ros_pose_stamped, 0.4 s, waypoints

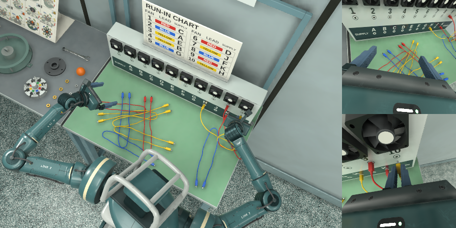R 622 -174 155, 71 0 -71, 0 -100 0, 11. L 415 413 211, 75 -39 -53, -46 -89 0, 110. Base. Camera -140 -139 1593, 40 16 -90, 46 -88 4
right_pose: {position: {x: 0.6216, y: -0.1743, z: 0.1550}, orientation: {x: 0.924, y: -0.001, z: 0.382, w: 0.002}}
right_gripper: {position: 0.0107}
left_pose: {position: {x: 0.4154, y: 0.4126, z: 0.2106}, orientation: {x: 0.851, y: -0.205, z: 0.470, w: 0.115}}
left_gripper: {position: 0.1100}
base: {forward: 0.0000, left: 0.0000, turn_left: 0.000}

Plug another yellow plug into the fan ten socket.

right_pose: {position: {x: 0.6351, y: -0.1732, z: 0.1552}, orientation: {x: 0.924, y: 0.000, z: 0.381, w: 0.002}}
right_gripper: {position: 0.0000}
left_pose: {position: {x: 0.4157, y: 0.4128, z: 0.2104}, orientation: {x: 0.851, y: -0.205, z: 0.470, w: 0.115}}
